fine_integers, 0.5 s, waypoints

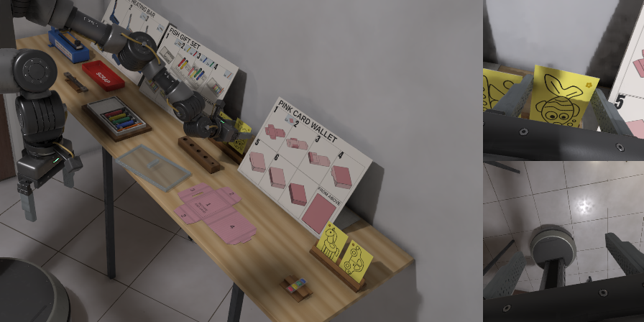R 578 -258 431, 0 0 -100, 0 -100 0, 110. L 666 632 122, 43 83 -36, 89 -46 0, 79. Base. Camera 1199 -946 1226, -25 76 -60, 91 39 11
57786,-25750,43130,-31416,-2,18,11000,66640,63212,12206,-18820,-11358,-12856,7884,0,0,0

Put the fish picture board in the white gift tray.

57786,-25727,43137,-31416,-9,9,11000,60329,60446,12526,-19681,-11890,-12128,6895,-2,3,1
